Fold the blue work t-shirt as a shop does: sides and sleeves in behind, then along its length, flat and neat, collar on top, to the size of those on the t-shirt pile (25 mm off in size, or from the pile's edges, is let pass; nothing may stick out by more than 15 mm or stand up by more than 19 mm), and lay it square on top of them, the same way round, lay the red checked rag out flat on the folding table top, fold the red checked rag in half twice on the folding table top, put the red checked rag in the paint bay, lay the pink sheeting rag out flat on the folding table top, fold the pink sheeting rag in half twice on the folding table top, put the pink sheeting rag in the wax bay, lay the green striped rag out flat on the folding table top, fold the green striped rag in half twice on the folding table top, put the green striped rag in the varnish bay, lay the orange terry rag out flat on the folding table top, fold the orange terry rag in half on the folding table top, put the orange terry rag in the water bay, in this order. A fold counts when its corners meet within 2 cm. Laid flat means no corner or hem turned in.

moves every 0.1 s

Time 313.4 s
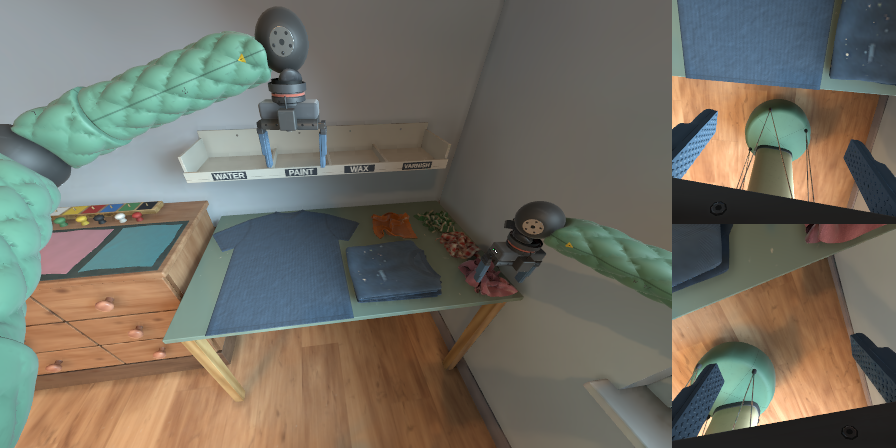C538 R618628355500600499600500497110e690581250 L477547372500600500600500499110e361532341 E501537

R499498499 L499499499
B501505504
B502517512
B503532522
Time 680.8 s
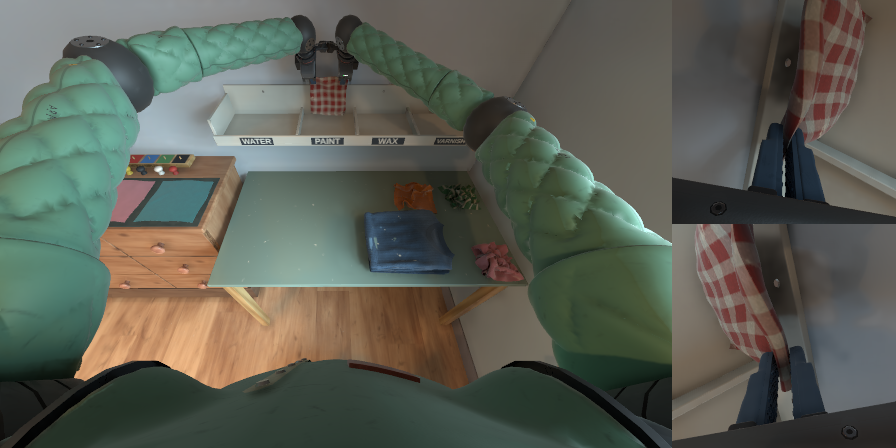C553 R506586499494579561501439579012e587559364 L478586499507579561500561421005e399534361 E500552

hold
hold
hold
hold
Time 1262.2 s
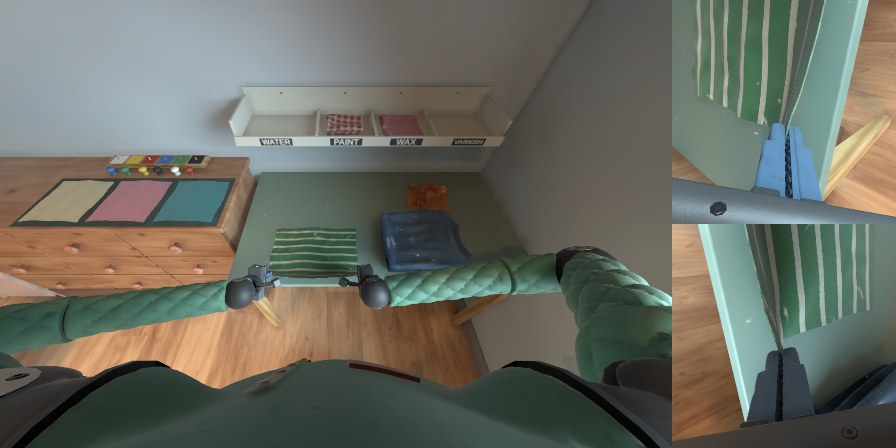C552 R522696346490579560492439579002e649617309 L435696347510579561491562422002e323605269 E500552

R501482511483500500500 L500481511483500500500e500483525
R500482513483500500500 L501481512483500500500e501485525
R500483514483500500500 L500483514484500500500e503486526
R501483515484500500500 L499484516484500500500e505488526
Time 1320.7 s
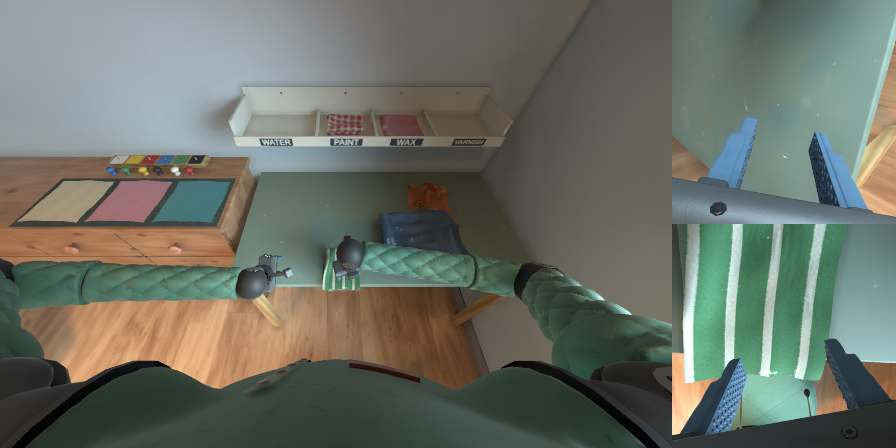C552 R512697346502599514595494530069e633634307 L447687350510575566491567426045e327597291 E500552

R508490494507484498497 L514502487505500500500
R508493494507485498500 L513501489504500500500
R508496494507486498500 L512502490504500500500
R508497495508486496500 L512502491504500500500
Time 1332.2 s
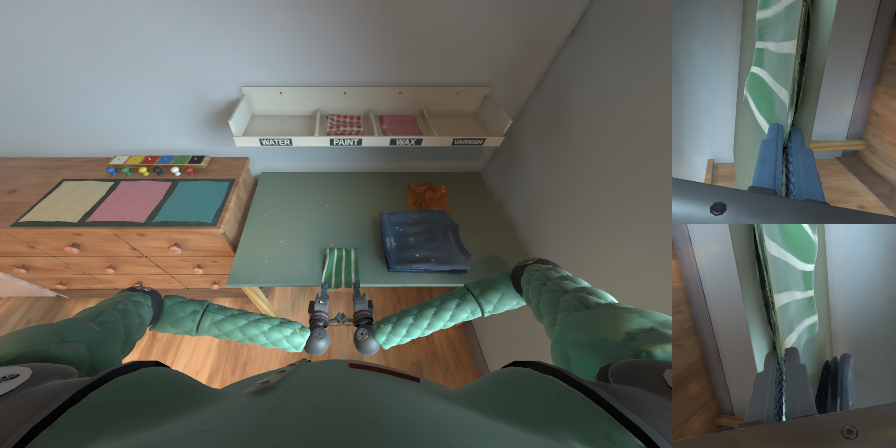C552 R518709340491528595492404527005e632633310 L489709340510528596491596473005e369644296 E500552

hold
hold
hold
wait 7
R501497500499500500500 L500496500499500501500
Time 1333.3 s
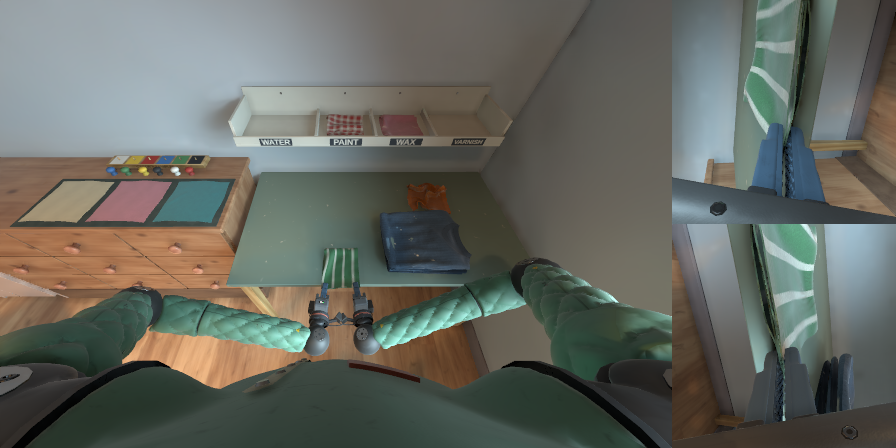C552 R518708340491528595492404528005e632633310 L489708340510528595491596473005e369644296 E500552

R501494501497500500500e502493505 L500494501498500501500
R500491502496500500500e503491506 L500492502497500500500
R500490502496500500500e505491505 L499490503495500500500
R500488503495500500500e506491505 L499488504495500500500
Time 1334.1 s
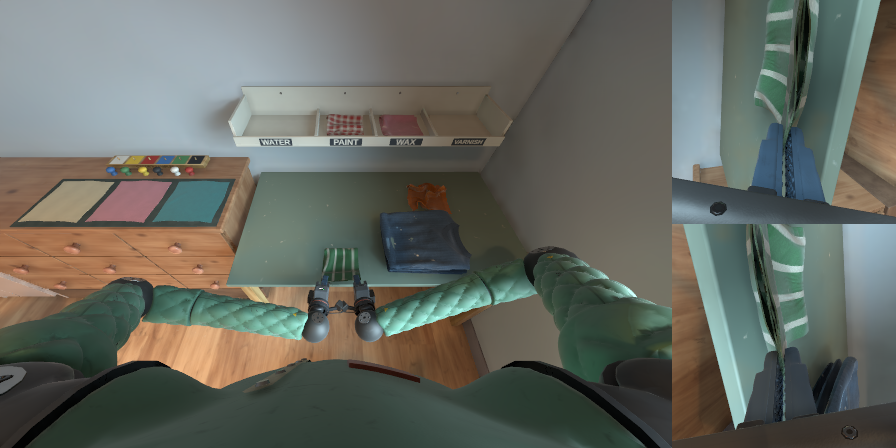C552 R519699343490543590492410543005e637625313 L490699344510543590490590458005e365639299 E500552

R499483505492500500500e506486507 L499483507492499500500
R499482507492500500500e507484508 L499482508492499500500
R500482508492500500500e506483509 L500482507492500500500
R500482507492500500500e506483509 L500481508493500500500
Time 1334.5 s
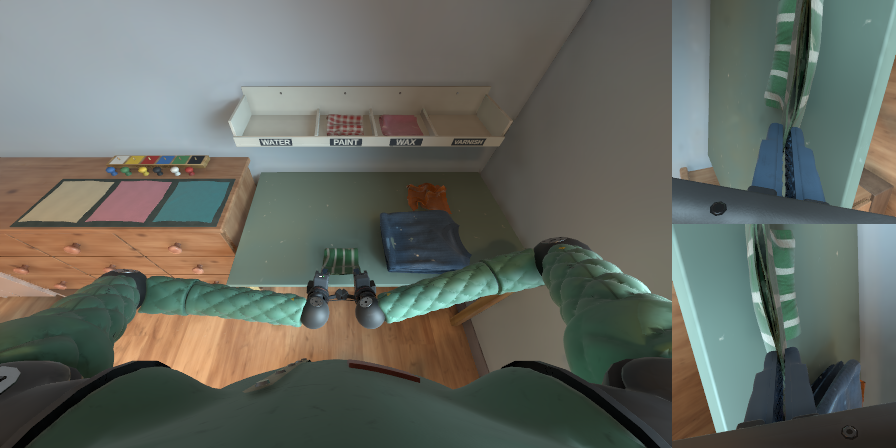C552 R518692347490554584492416553005e640618316 L489692347510553584490585448005e362634303 E500552

R500480509492500500500e506483509 L500481508492500500500
R500481509492500500500e505483509 L500481509492500500500e496485514
R500482509492500500500e505482509 L500480510492500500500e497484515
R500481510493500500500e504482509 L500481510493500500500e497485514
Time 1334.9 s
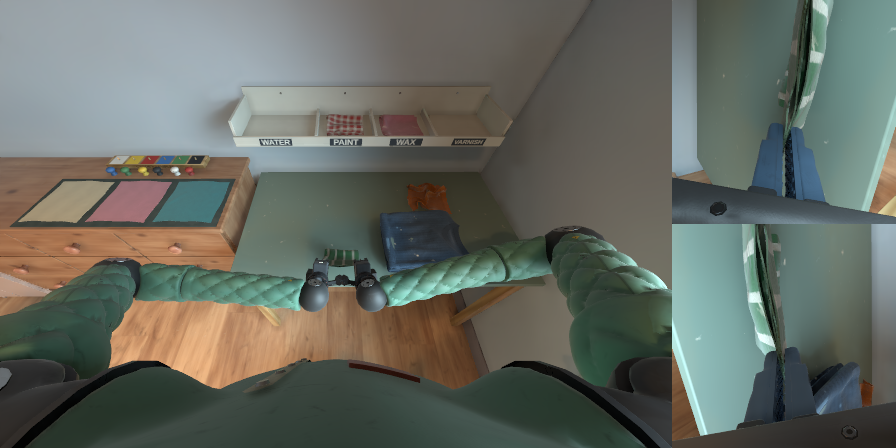C552 R518684351490563577492423563005e643611319 L489684351510563577490578438005e361628308 E500552

R501480511492500500500e504480510 L499480510493500500500
R500480512492500500500 L499479512493500500500
R500479514493500500500 L499480513492500500500
R501478514493500500500 L499479514492500500500
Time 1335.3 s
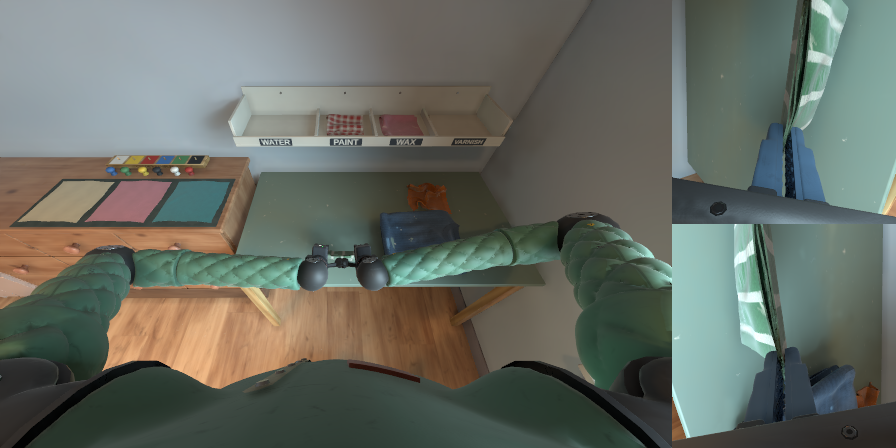C552 R518675357490571569492430571005e645603323 L489676357510571569490570429005e359622313 E500552

R501478514493501500500 L500478514493500500500
R500478515492501499500 L501476515493499500500
R500477516492500500500e500475513 L500476514493499500500
R500476515493500500500 L500476514493500500500
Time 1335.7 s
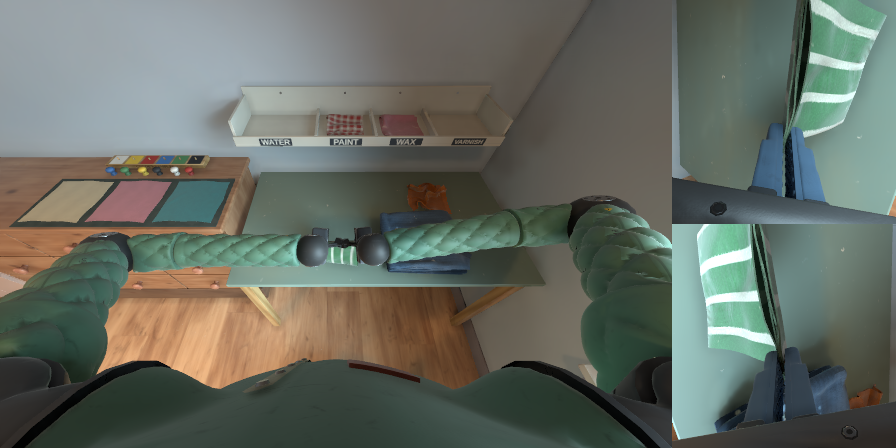C552 R519666364490579561492439579005e646593327 L490666364510578561491562422005e359616318 E500552

R500475514494500500500 L500475514494500500500e502480517
R500473514495500500500 L500473515495500500500
R500469516496500500500 L499471516496500501500
R499469517497500500500 L499470517497500501500
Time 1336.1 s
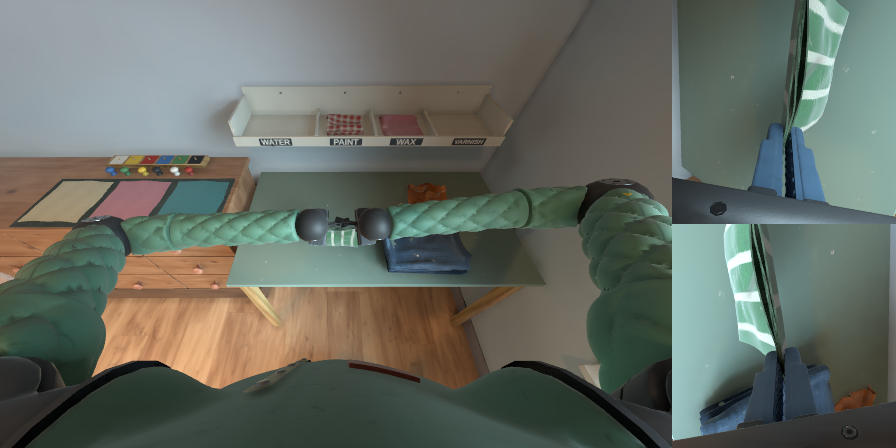C553 R519654371490583555492444583005e647584330 L490654371510583555490556418005e359608325 E500552

R499470517497500500500 L500469517497500500500
R500469518497500499500e499478509 L500468517497500500500
R501468518497500500500e499474509 L500468517497500500500
R501468518497500500500e500477507 L499468518497500500500
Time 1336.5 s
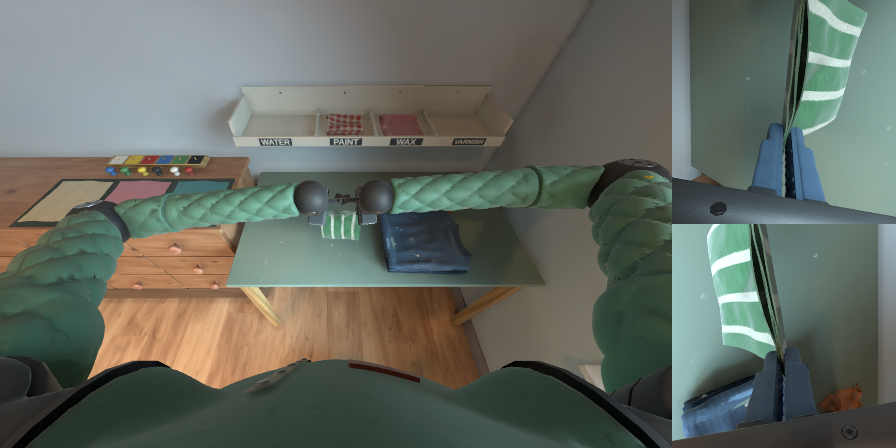C553 R519641379490585551492448585005e648574333 L490641379510585551490552415005e360600330 E500552

R501468517497500500500e499480506 L499469517497500500500
R501478510 L499479511
L499493502
hold
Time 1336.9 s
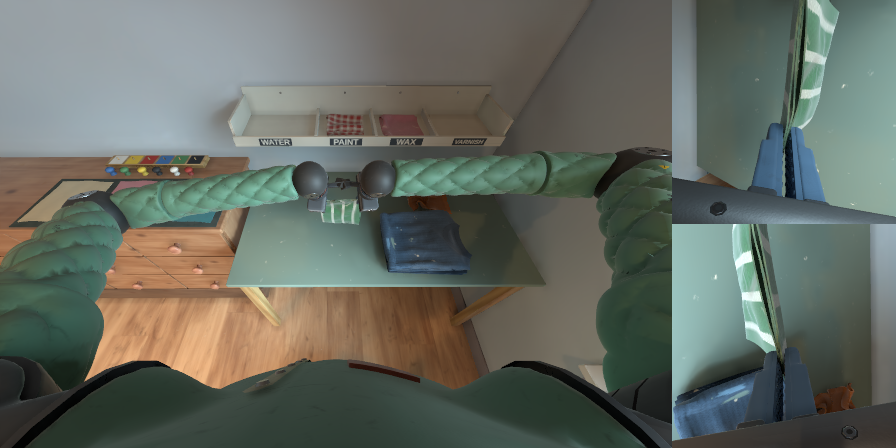C553 R519634383490586549492450586005e648568334 L490634382510586549490550414005e361595333 E500552

hold
hold
R500487508499500499500 L498486508
R500474516498500499500 L498473518499500500500
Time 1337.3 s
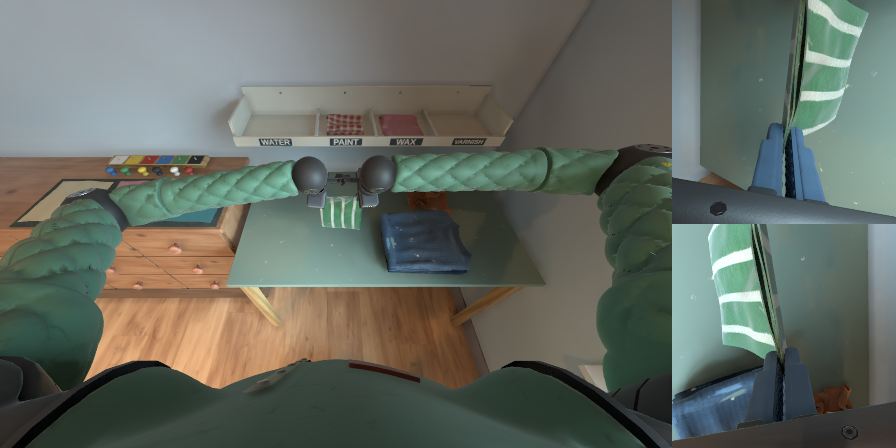C553 R519630386490587548492451587005e648567335 L490630385510586550490550414005e361594334 E500552

R500468519 L498468520498500500500
R501468519498501500500 L498468519498499500500
R500465519 L498467519498499501500
R500465519498500500500e494480507 L499466520498500501500e506480513
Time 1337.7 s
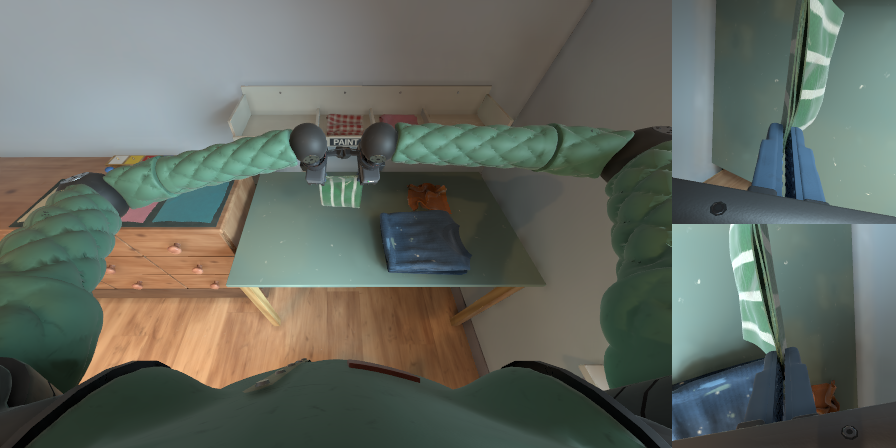C553 R519616394490588546492453588005e647560337 L489616394510588546491547412005e363586338 E500552

R501465518 L500467520498500500500
R501465519498500499500 L500465521
R501466520 L499466520499499500500
R500467522498500500500 L499467518498500501500
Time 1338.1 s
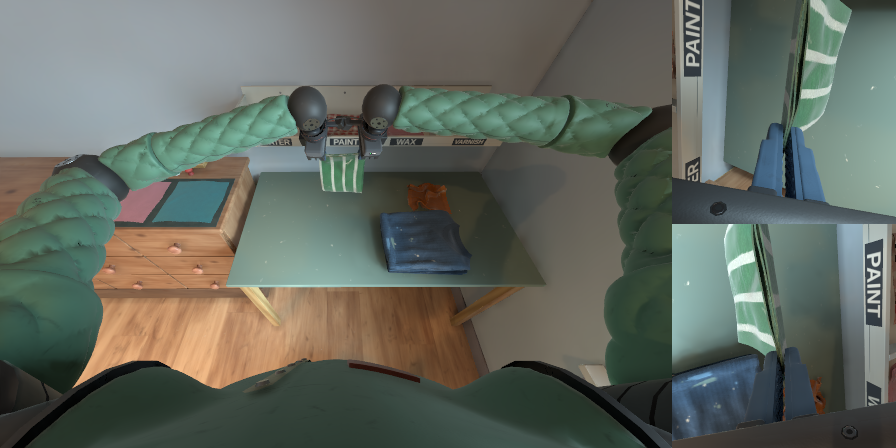C553 R519601403490590543492456589005e645551339 L490602403510589544491545411005e365578343 E500552

R500468521 L499465519
R501467521 L499465521
R501467519e490485507 L499465520e506493507
R501464519 L498465519e510482510
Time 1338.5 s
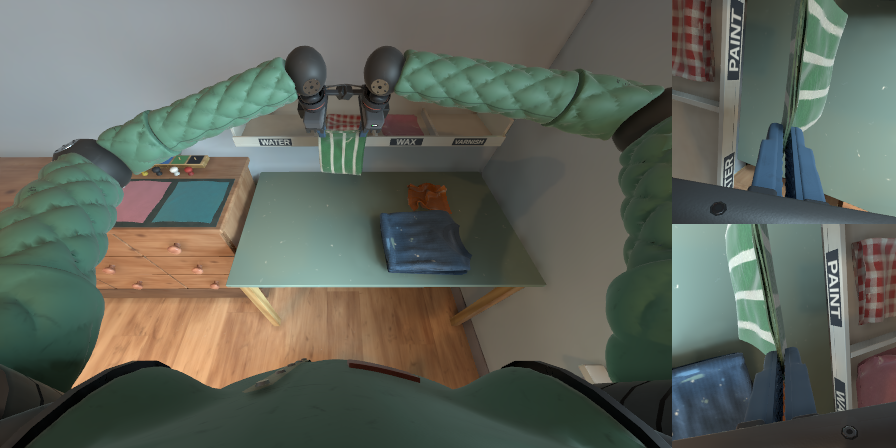C553 R519588412490590542492457590005e643544340 L490588412510590543490544411005e369572346 E500552

R500463520 L499466520
R500466521 L499467520500499500500
R500470520 L499470520
R499473520 L499473521
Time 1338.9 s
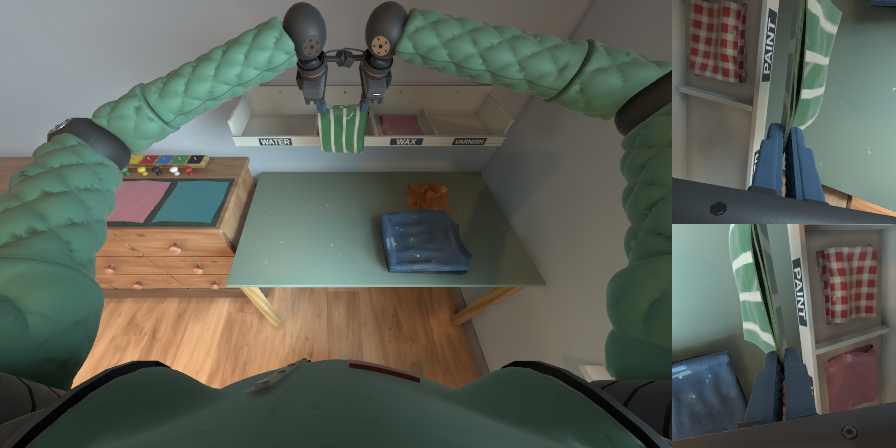C553 R519573422490590542492457590005e639538343 L490574422510590543491544411005e373562350 E500552

R499478522e485493510 L498478523
R499483523501501500500e486494509 L498481523502500500500
R499485526502501500500 L499484526503500500500
R499486528503500499500 L499486529503500500500
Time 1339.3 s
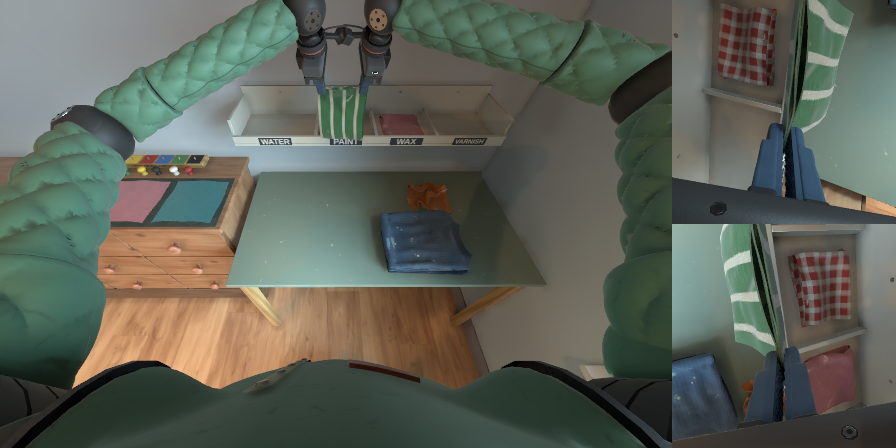C553 R519566433490589544492456589005e634533346 L490566433510589545490546412005e377558353 E500552

R500487530504500499500 L500487531503500501500
R500489531504500500500 L500490530503500501500
R500491530503500500500 L500492529504499500500
R500494527503500500500e482501510 L500494528e515497506
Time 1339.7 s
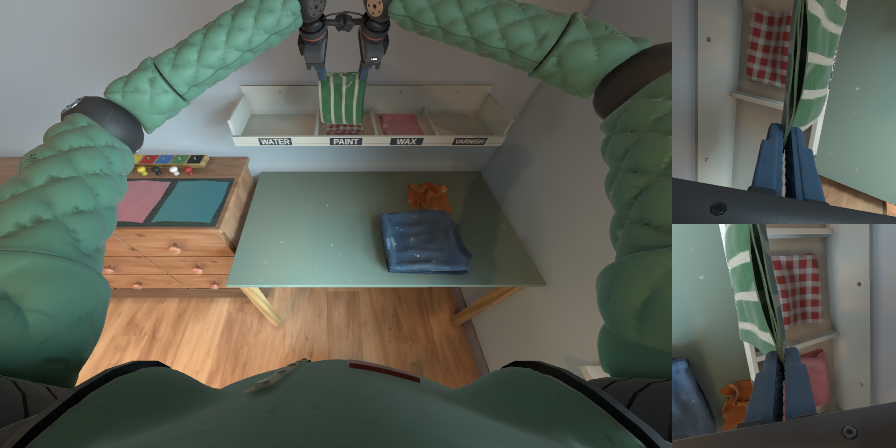C553 R519563447490588547492452587005e629533349 L490563447510587548491549413005e382555356 E500552

R499496524503500500500 L499496525503500500500
R499496522503500500500 L499496522504500500500
R499498522503500500500 L499497521504500500500
R499499521504500500500 L500497520503500500500
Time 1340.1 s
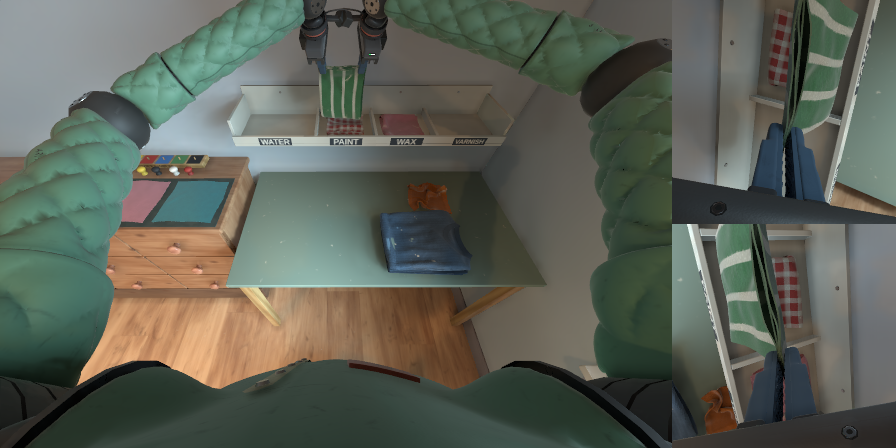C553 R519562458490585551492448585005e625532351 L490562457510585552491553416005e386553357 E500552

R499499518 L500499519503500500500
R499499516503500500500 L500500517503500500500
R500499513 L499500512502500500500
R500499508502500500500 L500500508502500500500
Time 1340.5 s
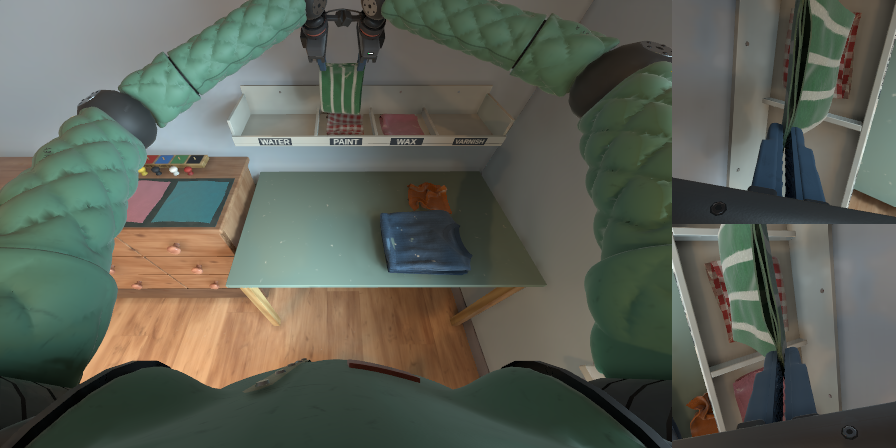C553 R519563465490584554492445583005e621534353 L490563464510583554490555417005e389553358 E500552

hold
hold
hold
hold
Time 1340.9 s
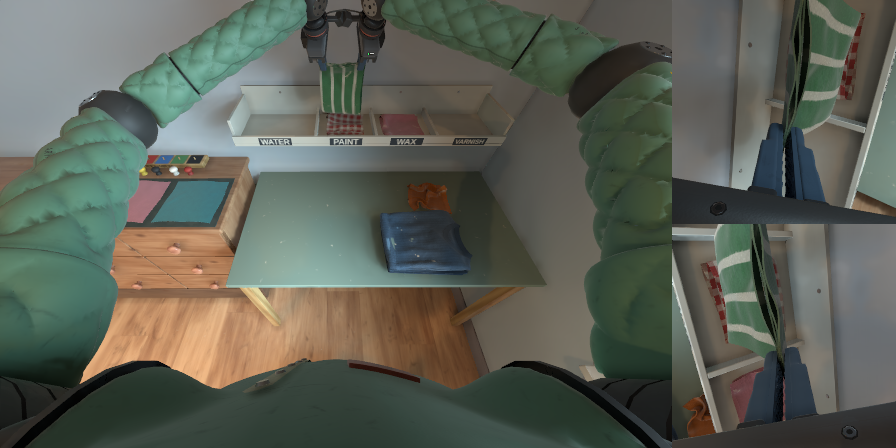C553 R519563465490583555492445583005e621534353 L490563465510583555490556418005e389553359 E500552

R499498499 L499498499
R498498498 L498499499
R498498498
L499498499
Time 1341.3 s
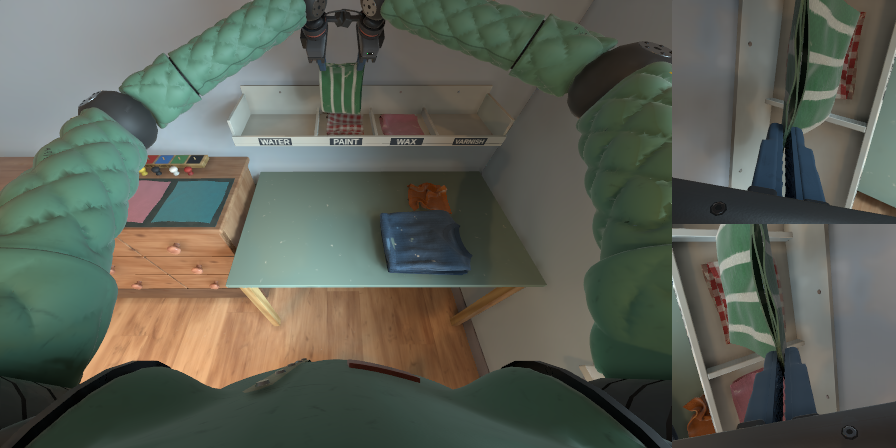C553 R519563465490583555492445583005e621534353 L490563465510583555490556418005e389553358 E500552

hold
hold
hold
hold
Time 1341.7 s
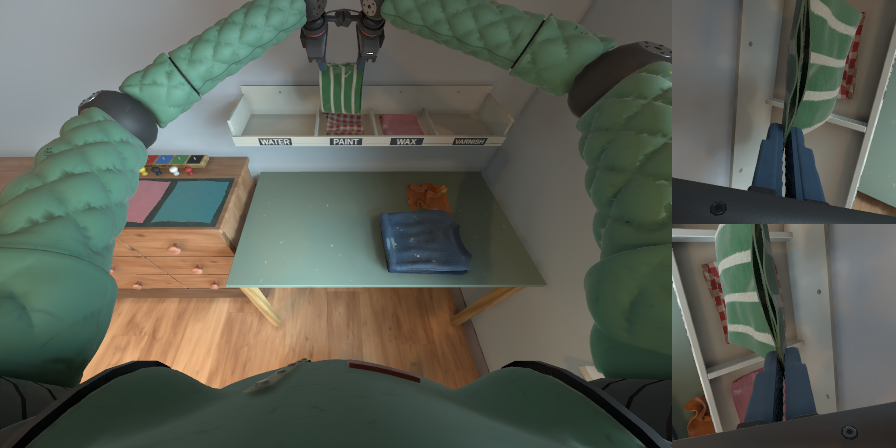C553 R519563465490583555492445583005e621534353 L490563465510583555490556418005e389553359 E500552

hold
hold
B501501498
B504501492
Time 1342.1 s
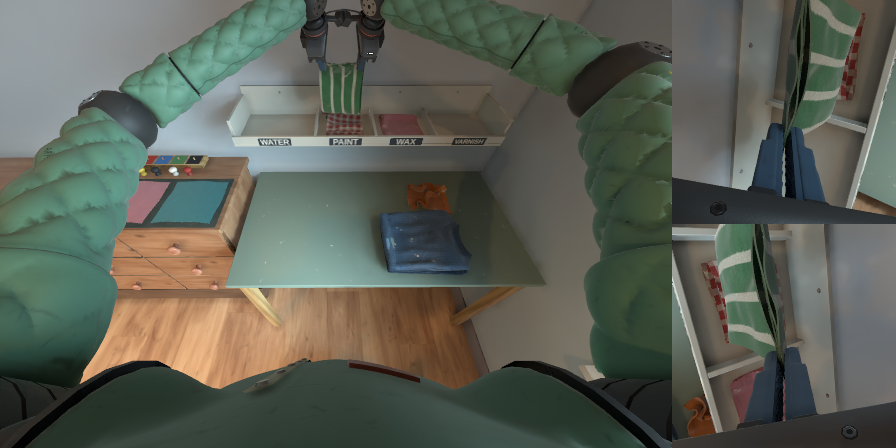C553 R519563465490583555492445583005e621534353 L490563465510583555490556418005e389553358 E500552

B507501484
B511501477
B514501471
B516501465
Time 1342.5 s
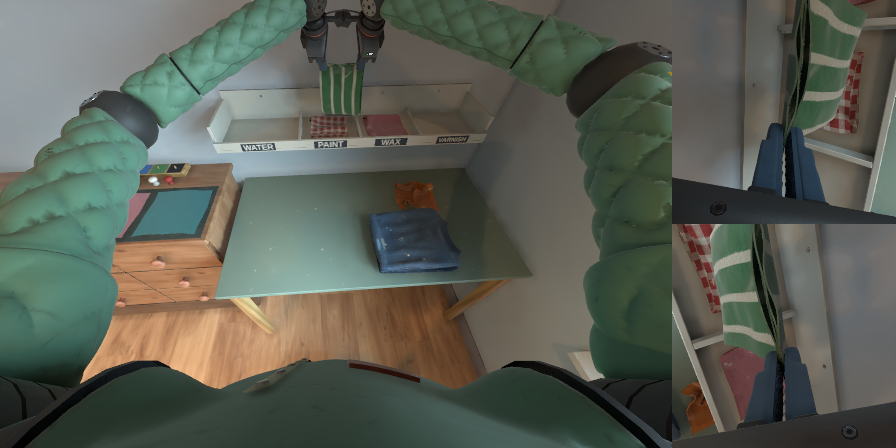C553 R519563466490583555492445583005e619534354 L490563466510583555491556418005e388553357 E500552

B518501461
B519501459
B520502458
B520502457
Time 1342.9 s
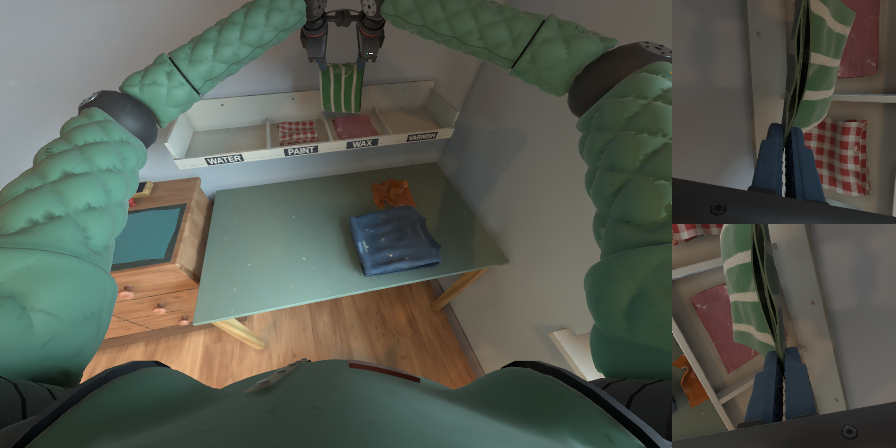C553 R519563465490583555492445583005e619534354 L490563465510583555490556418005e387553355 E500552

B519501459
B518501462
B516501465
B514501469
